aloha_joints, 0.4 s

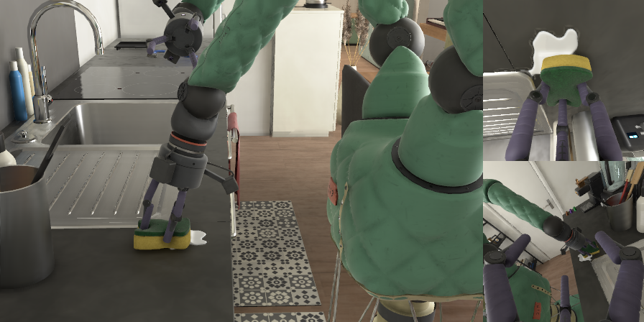R joints 13 20 18 98 61 78 43, 487 -71 297, 1 99 -16, 100 -1 2, 102. L joints -5 8 59 83 -66 29 90, 513 150 26, 31 10 -95, -47 88 -6, 45. Torso joints 254. Camera 406 991 472, -4 -93 -36, -100 4 1
[-0.090, 0.147, 1.027, 1.451, -1.154, 0.508, 1.563, 0.44, 0.233, 0.350, 0.313, 1.710, 1.058, 1.353, 0.751, 1.00, 0.254]

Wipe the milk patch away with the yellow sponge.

[-0.098, -0.031, 1.160, 1.565, -1.249, 0.480, 1.681, 0.41, 0.233, 0.349, 0.313, 1.710, 1.059, 1.353, 0.752, 1.00, 0.254]
